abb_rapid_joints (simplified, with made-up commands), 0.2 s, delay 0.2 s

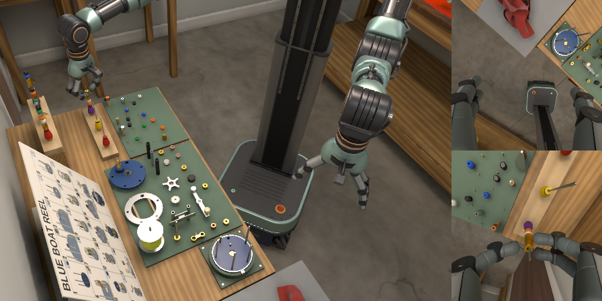R joints 17 41 61 39 -84 -8, 462 -564 107, 0 0 -100, 98 -18 0, 17, tips 0 -18 129, 12 16 131, -12 17 131. L joints 55 0 57 0 -111 90, 657 236 311, 0 0 -100, 0 -100 0, 126, tips 0 75 145, 12 -74 147, -12 -74 147. Torso joints 880. Base. Camera 1242 185 1007, -63 -21 -75, -39 92 7
T_ROB_R: MoveAbsJ [16.8,40.7,61.1,38.7,-84.3,-8.2], v10, fine, tool0;
T_ROB_R: g_MoveTo 17.3;
T_ROB_R: Set_thumb [0.0,-17.9,129.4];
T_ROB_R: Set_index [11.5,16.4,130.6];
T_ROB_R: Set_middle [-11.5,16.6,131.0];
T_ROB_L: MoveAbsJ [54.6,0.0,56.9,-0.1,-111.4,90.0], v10, fine, tool0;
T_ROB_L: g_MoveTo 126.1;
T_ROB_L: Set_thumb [0.0,75.1,145.4];
T_ROB_L: Set_index [11.5,-74.1,146.5];
T_ROB_L: Set_middle [-11.5,-74.1,146.5];
Set_torso [880.0];
Set_base [0.0,0.0,0.0];

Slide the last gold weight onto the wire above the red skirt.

T_ROB_R: MoveAbsJ [13.6,39.3,75.7,38.3,-92.1,-0.1], v300, fine, tool0;
T_ROB_R: Set_thumb [0.0,-17.1,129.4];
T_ROB_R: Set_index [11.5,17.3,130.5];
T_ROB_L: MoveAbsJ [54.6,0.0,56.7,-0.1,-111.3,89.9], v10, fine, tool0;
